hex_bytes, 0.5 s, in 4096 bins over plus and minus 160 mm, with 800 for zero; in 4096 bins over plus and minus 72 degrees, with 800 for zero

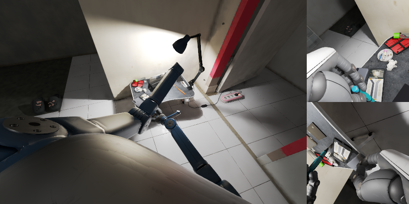R -45 752 625, -62 -38 69, -25 93 28, 0, tips 46 111 135, 41 156 173, 7 57 91, -14 54 83, -31 53 78. L 19 732 752, -5 100 6, 100 5 -8, 2, tips 21 -56 176, 34 -78 177, 8 -79 177, -14 -61 79, -32 -60 72. Camera 1116, 0 76 65, 100 0 0

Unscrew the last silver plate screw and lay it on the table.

7FF801801800800800FFF8008008008008008008008008008008008008008008008107ED7738057FE85DFFF800800800800800800800800800800800800800800800
